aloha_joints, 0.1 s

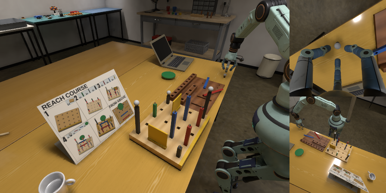R joints 57 52 77 11 46 -97, 300 -513 797, 0 0 -100, 84 54 0, 41, tips 0 -29 147, 25 14 147, -25 14 146. Torso joints 248. Base. Camera 182 848 1373, 47 -67 -58, -82 -57 -1
[0.993, 0.915, 1.337, 0.190, 0.809, -1.686, 0.29, 0.000, -0.029, 0.147, 0.025, 0.014, 0.147, -0.025, 0.014, 0.146, 0.248, 0.000, 0.000, 0.000]

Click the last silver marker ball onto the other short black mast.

[0.992, 0.958, 1.318, 0.194, 0.776, -1.692, 0.29, 0.000, -0.030, 0.147, 0.025, 0.015, 0.146, -0.025, 0.013, 0.147, 0.248, 0.000, 0.000, 0.000]
